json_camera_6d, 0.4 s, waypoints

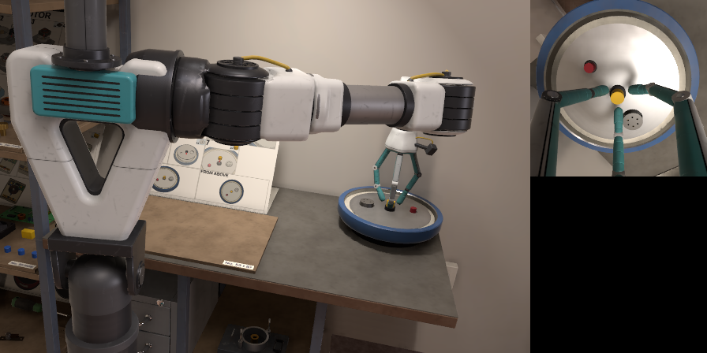R 336 64 1353, -8 92 38, -97 2 -25, 36, tips 0 -24 200, 21 12 200, -21 12 199. Base. Camera 633, 8 -92 -38
{"arm": {"position": [0.336, 0.064, 1.353], "rotation": [0.235, 0.389, -0.891, -0.969, 0.018, -0.248], "gripper": 0.036, "thumb": [0.000, -0.024, 0.200], "index": [0.021, 0.012, 0.200], "middle": [-0.021, 0.012, 0.199]}, "base": [0.000, 0.000, 0.000]}

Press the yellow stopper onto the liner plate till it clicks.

{"arm": {"position": [0.337, 0.031, 1.339], "rotation": [0.235, 0.389, -0.891, -0.969, 0.018, -0.248], "gripper": 0.036, "thumb": [0.000, -0.024, 0.200], "index": [0.021, 0.011, 0.200], "middle": [-0.021, 0.013, 0.199]}, "base": [0.000, 0.000, 0.000]}
